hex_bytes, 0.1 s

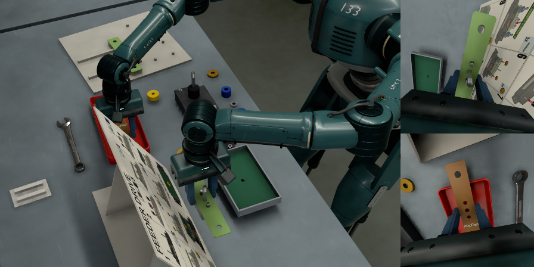R -217 1085 1135, 2 100 0, -95 1 -32, 35. L -16 971 830, 0 100 1, -93 0 -38, 36. Base. Camera 1128, -1 69 72, 100 2 0

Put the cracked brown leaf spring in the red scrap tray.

8027FA865800800800FF8800800800800800800C39800800800
